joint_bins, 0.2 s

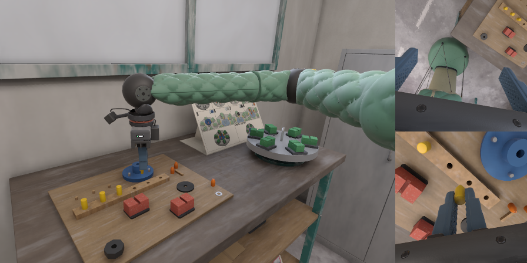R joints 83 68 -85 119 86 -89 15, 660 -374 95, 0 0 -100, 58 -81 0, 13. L joints 118 25 -80 99 -61 107 -100, 638 -23 531, 0 0 -100, 0 -100 0, 110. Torso joints 640. Camera 272 71 401, 42 -84 -33, -89 -46 4

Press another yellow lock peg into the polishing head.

132 148 128 133 132 127 123 15 128 128 128 129 128 128 128 255 130
